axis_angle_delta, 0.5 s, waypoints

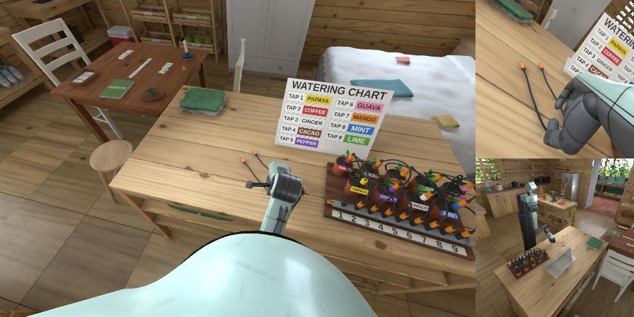R 506 -15 855, 5 4 -100, 100 0 5, 12, tips 22 35 129, 23 78 131, 7 53 90, -13 48 80. Base. Camera 102 18 1522, 59 15 -79, 25 -97 0

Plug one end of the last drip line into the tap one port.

position: 6.8 9.0 1.1; rotation: 0.30 -0.03 -0.95 30.3; thumb: 0.0 0.0 0.0; index: -0.1 0.0 0.0; middle: 0.0 0.0 0.0; ring: 0.0 0.0 0.0
base: 0.0 0.0 0.0
